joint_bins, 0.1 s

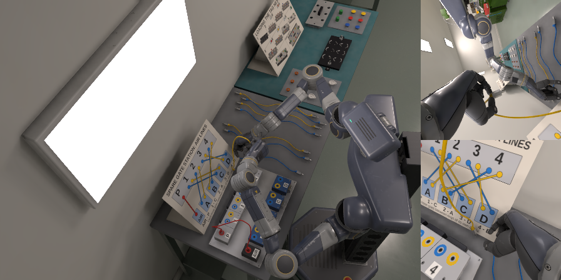R joints 61 87 -98 111 54 -49 82, 517 -165 75, 8 40 -91, 98 -19 1, 9, tips 15 30 124, 15 64 126, 7 44 74, -10 40 66, -22 39 59. L joints 34 96 -66 86 -34 60 61, 456 -62 352, 44 -79 -42, 85 52 -7, 0, tips 17 -35 107, 19 -55 108, 7 -45 63, -10 -43 56, -22 -42 51. Torso joints 545. Base. Camera 369 759 1633, 16 -53 -83, -98 -14 -11

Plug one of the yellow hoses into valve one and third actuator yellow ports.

128 128 128 128 128 128 128 23 128 128 128 128 128 128 128 128 128 128 128 128 128 128 128 128 129 129 127 129 129 128 2 128 128 128 128 128 128 128 128 128 128 128 128 128 128 128 128 128 128 128
